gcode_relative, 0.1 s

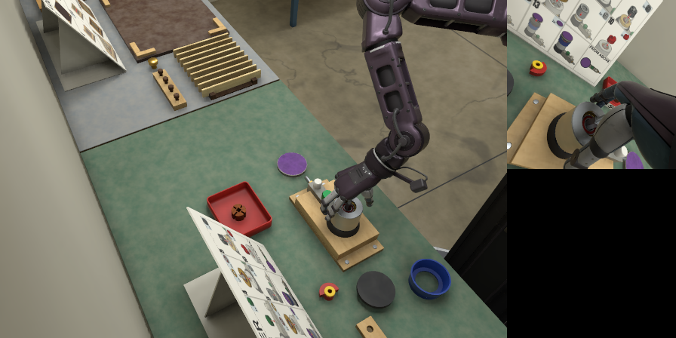R 447 -188 99, -2 0 -100, 97 -24 -2, 81, tips 12 -10 103, 20 87 105, 5 86 105, -9 34 51, -18 33 47. Base. Camera 871 156 861, -31 -55 -78, -87 49 0

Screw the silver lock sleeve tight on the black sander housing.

G91 G1 X-0.4 Y-0.1 Z-0.1 A0.2 B-0.1 C11.8 S80.6
M100 (middle) 1.0 -1.0 0.1
